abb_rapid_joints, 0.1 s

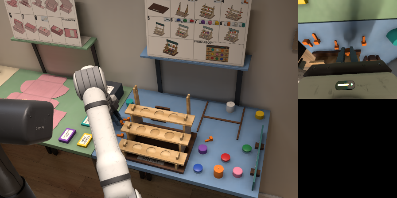R joints -13 48 85 -21 61 -43, 631 63 55, -13 -35 -93, 93 -36 0, 15. Torso joints 480. Base. Camera -417 -141 1090, 75 4 -66, -4 -99 -11
MoveAbsJ [-13.3,48.0,85.5,-20.9,61.0,-43.4], vmax, fine, tool0;
g_MoveTo 15.1;
Set_torso [480.0];
Set_base [0.0,0.0,0.0];

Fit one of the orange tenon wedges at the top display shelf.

MoveAbsJ [-13.3,45.1,84.9,-20.1,64.5,-44.4], vmax, fine, tool0;
g_MoveTo 0.0;
